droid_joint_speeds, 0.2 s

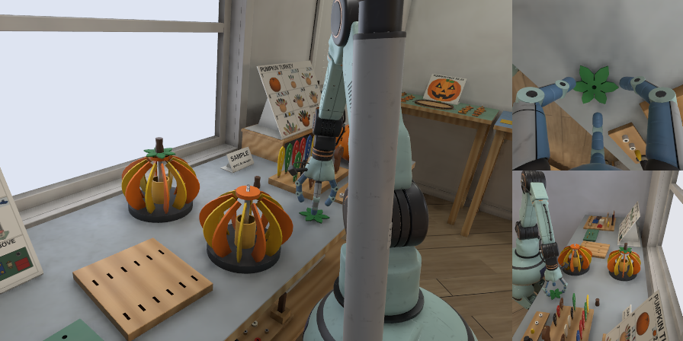R joints 49 19 123 12 33 4, 242 -300 44, 0 1 -100, 46 -89 -1, 74, tips 0 -45 146, 39 22 146, -39 23 147. Torso joints 260. Base. Camera -176 614 564, 53 -75 -40, -80 -60 8

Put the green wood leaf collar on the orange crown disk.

[0.01, 0.08, 0.07, 0.06, -0.15, -0.06, 0.48, 0.000, 0.000, 0.000, 0.000, 0.000, 0.000, 0.000, 0.000, 0.000, 0.000, 0.000, 0.000, 0.00]
